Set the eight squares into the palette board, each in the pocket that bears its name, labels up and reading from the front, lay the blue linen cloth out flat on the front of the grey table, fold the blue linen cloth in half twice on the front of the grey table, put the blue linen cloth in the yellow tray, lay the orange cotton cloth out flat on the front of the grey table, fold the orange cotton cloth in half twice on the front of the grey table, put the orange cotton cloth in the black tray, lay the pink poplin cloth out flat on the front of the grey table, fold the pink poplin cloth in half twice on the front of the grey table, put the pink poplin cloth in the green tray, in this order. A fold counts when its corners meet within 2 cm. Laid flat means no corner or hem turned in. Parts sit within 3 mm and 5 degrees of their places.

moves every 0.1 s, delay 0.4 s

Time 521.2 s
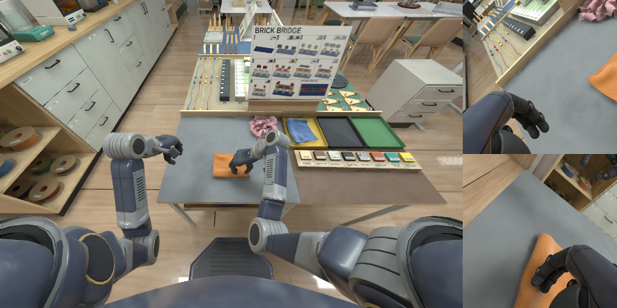C555 R509654334499600500400499510030t515524624i524569625m506569625r490540566l478539560e524625264 L443626334500600501480501402030t515476624i524431625m506430625r490460566l479461560e432631257 E500554

R501503500
R501501501
R501500502
R501499503
R501500503
R501500502
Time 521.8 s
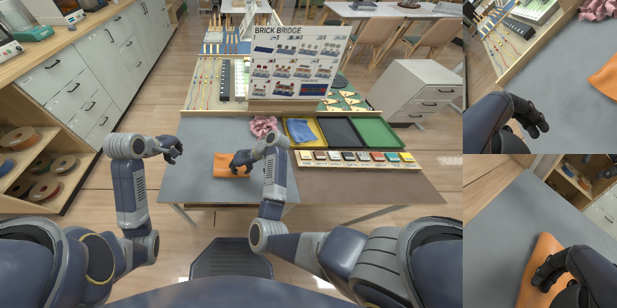C555 R509656334499600500400499509030t515524624i524569625m506569625r490540566l478539560e524626264 L443626334500600501480501402030t515476624i524431625m506430625r490460566l479461560e432631257 E500554

R502499502
R502499502
hold
hold
hold
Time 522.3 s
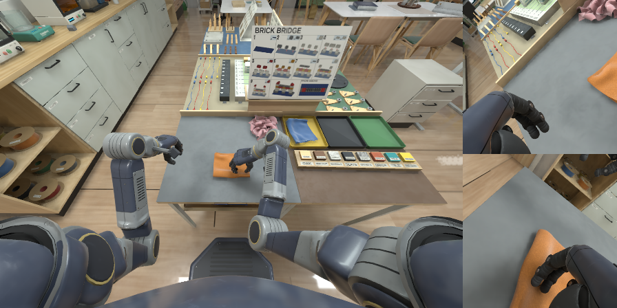C555 R509656336499600500400499510030t515524624i524569625m506569625r490540566l478539560e524625266 L443626334500600501480501402030t515476624i524431625m506430625r490460566l479461560e432631257 E500554

R500497499 L506501500500503500500t500493500i500508500m500508500
R500495499 L511502502500506500500t500497500i500502500m500501500
R501492498 L518504505500509500500t501489498i499505499m500504499r500500498l500500498
R503490498 L524506507500512500500t500497500i500506500m500505500r499500500l499500500
R505490497500500501500 L527507508501514500500i500504500m500504500r500500501
R507493496500500502500 L529509509501516500500t499500501i500504500m500504500r500500501l500500501
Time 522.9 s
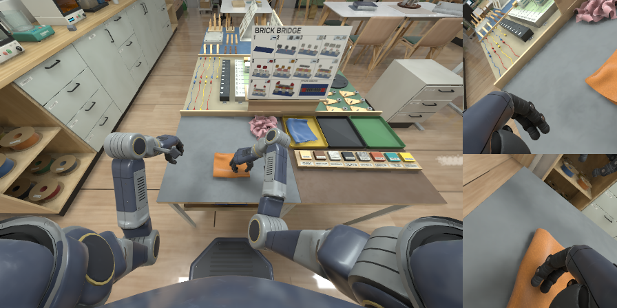C555 R509655337499600500400499509030t515524624i524569625m506569625r490540566l478539560e524625267 L444626335500600500477500403023t515472624i524435626m506434625r490460566l479461560e432631257 E500554

R507496496500500504500 L530510510500517500500t499498501m500504501
R506498497500499506500 L530509509500516500500t500497500m500503500
R505499498501499507500 L530508509501516499500t501492498i499504499m500503499r500500499l500500499
R505500498501500507500 L531507509501516499500t502483494i499509497m500508496r500500497l501500497
R505500498500500507500 L530508510500516500500t500497500i500501500m500502500r500499500l501500500
